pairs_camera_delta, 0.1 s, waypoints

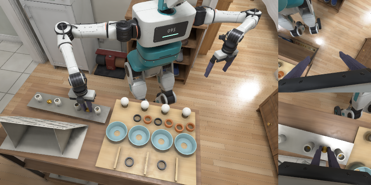R -300 98 1031, -3 61 79, 99 10 -5, 23. L 473 -127 1087, -3 61 79, 93 -28 25, 128. Base. Camera 935, 3 -61 -79

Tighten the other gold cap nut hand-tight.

R: position x=+0 y=+1 z=+1 rotation rx=-0.9 ry=+16.4 rz=+21.5 grip=-23 | L: position x=+0 y=+0 z=+0 | base forward=+0 left=+0 turn_left=+0.0
